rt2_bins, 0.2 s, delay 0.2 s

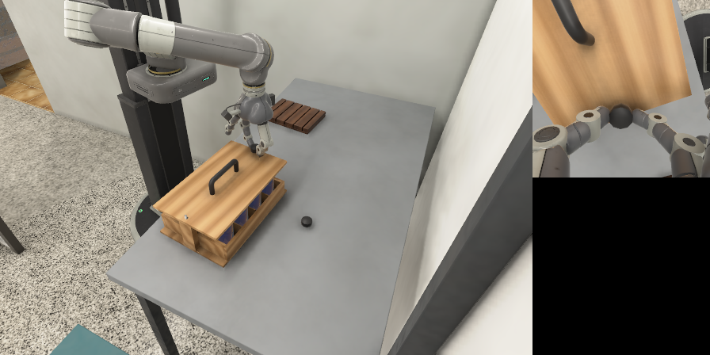R 556 -66 141, 0 0 -100, -97 26 0, 25, tips 0 -26 175, 30 111 168, 0 22 177, -30 112 167. Base. Camera 1117 -679 741, -49 57 -66, 76 65 0

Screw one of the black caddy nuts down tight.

0 128 128 129 128 128 52 238 128 127 129 128 124 130 128 129 129 128 124 131 128 128 128
